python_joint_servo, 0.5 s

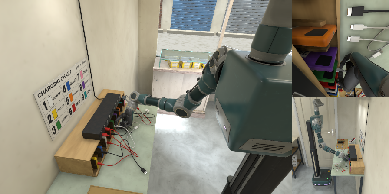R joints 13 24 17 60 64 -81 97, 534 -314 46, 58 80 -14, -19 -4 -98, 1, tips 16 35 106, 20 58 109, 7 45 62, -10 43 56, -21 41 51. Torso joints 904. Base. Camera 285 386 731, 8 -84 -54, -99 -12 3
arm.servo_j([0.234, 0.423, 0.293, 1.043, 1.120, -1.415, 1.690])
arm.gripper.move(0.001)
arm.move_thumb(0.016, 0.035, 0.106)
arm.move_index(0.020, 0.058, 0.109)
arm.move_middle(0.007, 0.045, 0.062)
arm.move_ring(-0.010, 0.043, 0.056)
arm.move_little(-0.021, 0.041, 0.051)
torso.move(0.904)
base.move(0.000, 0.000, 0.000)

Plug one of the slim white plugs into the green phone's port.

arm.servo_j([0.169, 0.417, 0.315, 1.138, 1.131, -1.429, 1.719])
arm.gripper.move(0.007)
arm.move_thumb(0.015, 0.032, 0.107)
arm.move_index(0.019, 0.062, 0.109)
arm.move_little(-0.021, 0.042, 0.051)
base.move(0.000, 0.000, 0.001)
